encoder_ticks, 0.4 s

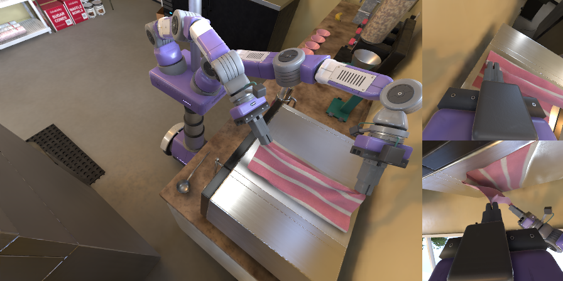R joints -75 75 -26 36 38 37 153, 306 541 386, 19 81 -55, -97 23 0, 2. L joints -86 -45 -99 26 -37 74 -44, 284 800 395, 68 27 -69, 37 -93 0, 2. Torso joints 361. Camera 648 575 825, -46 -29 -84, -61 79 6
1194,2900,1752,2455,2483,2465,3794,2,1065,1531,919,2341,1622,2884,1546,2,361

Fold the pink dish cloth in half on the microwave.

1156,2858,1787,2593,2499,2377,3745,5,1195,1521,963,2490,1655,2818,1535,3,361
